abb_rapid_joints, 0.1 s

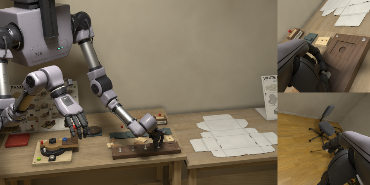R joints 19 17 123 -164 104 -171, 488 -203 1243, 0 0 -100, 100 0 0, 96, tips 15 -12 123, 26 105 124, 5 106 125, -16 106 122, -40 102 103. L joints 19 0 42 -36 -77 122, 432 378 868, 0 0 -100, 32 -95 0, 0, tips 15 -35 108, 22 -56 110, 5 -45 63, -12 -43 56, -28 -40 51. Torso joints 783. Base. Camera 1451 -933 1879, -61 69 -38, 76 65 -2
T_ROB_R: MoveAbsJ [19.1,16.6,123.2,-163.8,103.9,-170.7], vmax, fine, tool0;
T_ROB_R: g_MoveTo 96.0;
T_ROB_R: Set_thumb [15.0,-12.0,123.1];
T_ROB_R: Set_index [25.9,105.4,124.4];
T_ROB_R: Set_middle [5.0,106.2,125.3];
T_ROB_R: Set_ring [-16.1,106.2,121.7];
T_ROB_R: Set_little [-39.7,102.0,103.2];
T_ROB_L: MoveAbsJ [18.5,0.1,42.3,-35.6,-76.8,121.8], vmax, fine, tool0;
T_ROB_L: g_MoveTo 0.4;
T_ROB_L: Set_thumb [15.0,-35.3,108.2];
T_ROB_L: Set_index [21.7,-56.5,109.6];
T_ROB_L: Set_middle [5.0,-44.8,62.9];
T_ROB_L: Set_ring [-11.8,-43.3,55.8];
T_ROB_L: Set_little [-27.7,-40.2,51.0];
Set_torso [782.8];
Set_base [0.0,0.0,0.0];

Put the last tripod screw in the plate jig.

T_ROB_L: g_MoveTo 4.0;
T_ROB_L: Set_thumb [15.0,-33.3,108.2];
T_ROB_L: Set_index [21.6,-59.3,109.6];
T_ROB_L: Set_middle [5.0,-43.8,67.9];
T_ROB_L: Set_ring [-11.8,-41.8,60.3];
T_ROB_L: Set_little [-27.8,-39.2,54.0];
Set_base [0.0,-0.1,0.0];
